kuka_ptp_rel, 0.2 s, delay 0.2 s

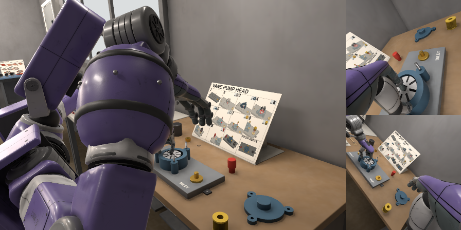R joints 146 85 -56 122 -66 101 -158, 331 -300 323, 0 -1 -100, 91 42 -1, 96, tips 16 -32 111, 21 125 112, 4 125 113, -13 126 109. L joints 136 57 -105 121 76 -50 31, 499 122 85, 2 0 -100, -77 63 -1, 17, tips 15 -24 124, 15 -70 126, 6 -43 70, -10 -40 65. Torso joints 355. Base. Camera 104 -717 517, 44 85 -30, 87 -48 -7

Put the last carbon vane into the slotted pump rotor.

R: PTP_REL {A1 0.03, A2 -0.05, A3 0.02, A4 0.03, A5 0.01, A6 0.02, A7 0.08}
L: PTP_REL {A1 2.17, A2 1.40, A3 1.64, A4 0.29, A5 2.97, A6 -2.74, A7 -0.54}
L: GRIP(17.0)
L: SET_middle({middle_x 0.2, middle_y 0.1, middle_z 1.4})
L: SET_ring({ring_x 0.0, ring_y 0.0, ring_z 0.9})
